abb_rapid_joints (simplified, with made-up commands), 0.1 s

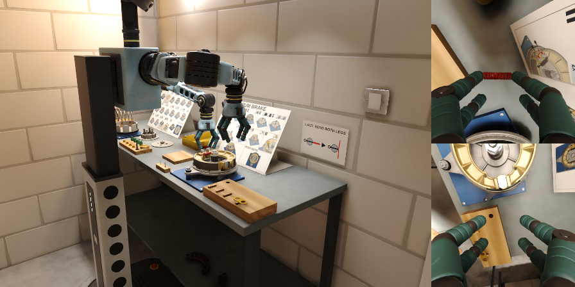R joints 65 100 -74 140 86 -81 51, 303 -337 200, 0 0 -100, 99 -17 0, 45, tips 19 -30 131, 19 30 131, -19 30 131, -19 -30 131. L joints 70 20 -98 95 -109 75 57, 404 10 61, -2 -4 -100, 93 -36 0, 37, tips 18 19 133, 19 -34 133, -19 -33 131, -19 32 131. Torso joints 814. Base. Camera -413 -1270 527, 54 79 -29, 83 -56 0
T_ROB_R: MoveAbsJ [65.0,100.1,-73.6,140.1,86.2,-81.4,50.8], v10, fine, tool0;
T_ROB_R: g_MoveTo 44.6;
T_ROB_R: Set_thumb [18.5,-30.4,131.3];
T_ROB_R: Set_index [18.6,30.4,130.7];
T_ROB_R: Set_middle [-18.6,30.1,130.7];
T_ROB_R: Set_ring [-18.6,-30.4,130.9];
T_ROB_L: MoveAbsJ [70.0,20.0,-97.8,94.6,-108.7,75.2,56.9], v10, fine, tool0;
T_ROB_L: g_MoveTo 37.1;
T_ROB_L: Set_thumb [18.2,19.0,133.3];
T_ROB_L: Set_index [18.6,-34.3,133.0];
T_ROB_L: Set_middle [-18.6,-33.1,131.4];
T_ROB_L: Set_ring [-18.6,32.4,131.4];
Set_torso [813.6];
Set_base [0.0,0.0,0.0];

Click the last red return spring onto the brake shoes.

T_ROB_R: g_MoveTo 45.1;
T_ROB_R: Set_index [18.6,31.1,130.7];
T_ROB_R: Set_middle [-18.6,31.1,130.8];
T_ROB_R: Set_ring [-18.6,-31.0,131.0];
T_ROB_L: MoveAbsJ [65.6,13.8,-98.2,88.5,-113.0,73.6,73.3], v300, fine, tool0;
T_ROB_L: g_MoveTo 22.7;
T_ROB_L: Set_thumb [17.9,10.2,131.0];
T_ROB_L: Set_index [18.6,-20.7,131.0];
T_ROB_L: Set_ring [-18.6,32.1,131.4];
Set_base [0.1,-0.1,0.0];
